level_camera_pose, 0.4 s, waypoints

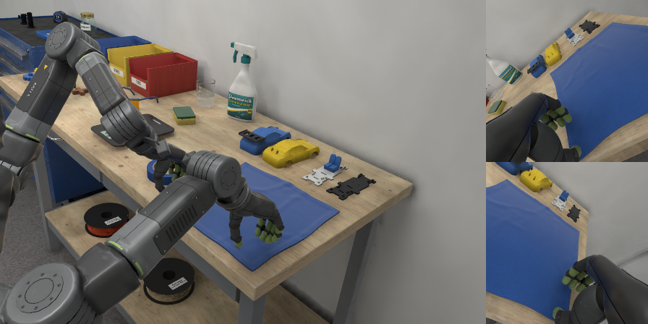R 58 546 689, 3 100 2, 79 -3 62, 40, tips 15 20 124, 21 74 125, 4 74 126, -12 75 122, -28 77 109. L -125 545 858, 2 100 2, -68 3 -73, 40, tips 15 -20 124, 21 -74 125, 4 -74 126, -12 -75 122, -28 -77 109. Camera 595, 4 47 88, 100 -8 0
R514637422503600502579497562040t500500500i500500500m500500500r500500500l500500500 L469636465502600502432503427040t500500500i500500500m500500500r500500500l500500500

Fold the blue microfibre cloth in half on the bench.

R514645422503600502578497562040t499500500 L469644465502600502432503427040t499500500
